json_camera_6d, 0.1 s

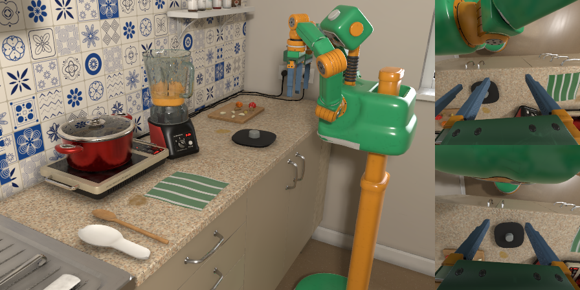R 330 -223 1620, -1 93 37, -51 32 -80, 80. L 266 -191 1438, 0 93 38, -47 34 -82, 80. Camera 640, 1 -93 -37
{"right": {"position": [0.330, -0.223, 1.620], "rotation": [0.859, 0.196, -0.474, -0.513, 0.316, -0.798], "gripper": 0.080}, "left": {"position": [0.266, -0.191, 1.438], "rotation": [0.885, 0.175, -0.432, -0.466, 0.335, -0.819], "gripper": 0.080}}

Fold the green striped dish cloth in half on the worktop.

{"right": {"position": [0.330, -0.223, 1.619], "rotation": [0.859, 0.197, -0.473, -0.513, 0.316, -0.798], "gripper": 0.080}, "left": {"position": [0.246, -0.172, 1.421], "rotation": [0.970, 0.058, -0.234, -0.238, 0.399, -0.886], "gripper": 0.080}}
